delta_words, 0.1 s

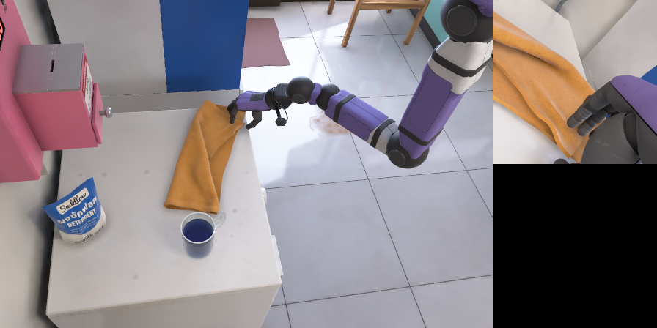R 76 988 856, -19 98 4, -95 -19 26, 37, tips 15 21 122, 21 74 123, 4 74 123, -13 75 120, -27 76 107. Base. Camera 1009, 8 81 58, 100 -9 0

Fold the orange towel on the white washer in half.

R left 8 away 2 tipaway 0 open 1t500500500i500501500m500500501r500500500l500500500 B500500500
